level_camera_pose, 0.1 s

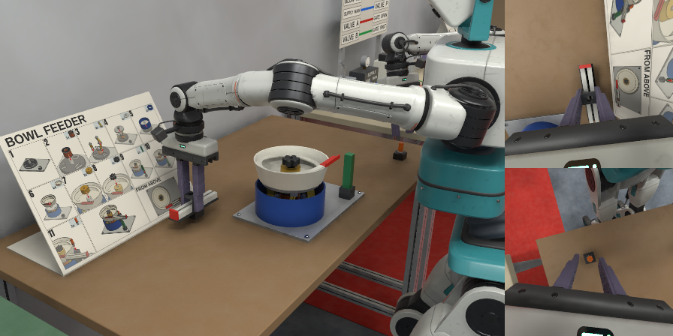R 452 552 1585, 14 97 -22, -85 0 -53, 45. L -140 592 1177, 0 100 -1, -82 0 57, 28. Base. Camera 640, 0 39 92, 100 0 0
R613638646514597478415500447045 L465648544500600499418500557028 B500500500

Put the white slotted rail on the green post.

L465642544500600499418500557000
